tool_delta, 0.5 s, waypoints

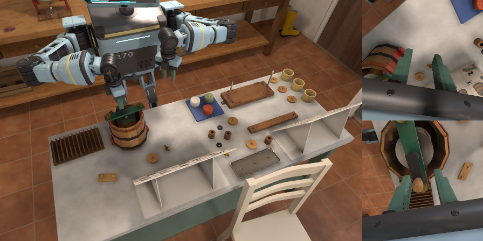R -252 808 750, 0 100 0, 47 -1 -88, 38. L -37 792 913, 0 100 0, 91 0 -43, 33. Base. Camera 1094, 2 78 63, 100 -3 0

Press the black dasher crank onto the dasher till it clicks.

R409578487500500500500 L499500500500500500500 B500500500
